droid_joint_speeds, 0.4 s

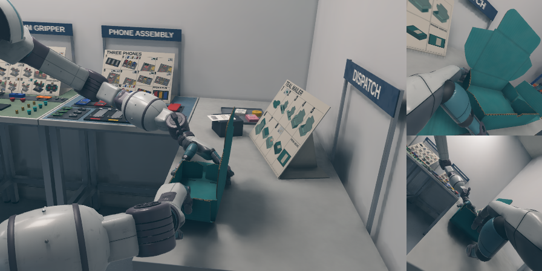R joints 45 51 -33 93 121 -56 -84, 678 -221 929, 25 50 -83, 8 84 53, 45, tips 21 26 153, 30 91 154, 6 90 154. L joints 55 49 -57 89 114 -28 8, 723 121 879, -15 -85 -50, -99 16 2, 119, tips 22 20 149, 33 -167 131, 6 -161 148. Torso joints 515. Base. Camera 706 -994 1447, 2 93 -36, 100 -1 4

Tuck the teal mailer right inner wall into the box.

[0.21, -0.14, -0.18, 0.11, -0.23, 0.16, 0.32, 0.63, 0.000, 0.000, 0.000, 0.000, 0.000, 0.000, -0.003, 0.001, 0.000, 0.00, 0.00, 0.00, 0.00, 0.00, 0.00, 0.00, 0.00, 0.000, 0.000, 0.000, 0.000, 0.000, 0.000, 0.000, 0.000, 0.000, 0.000, 0.000, 0.000, 0.000]
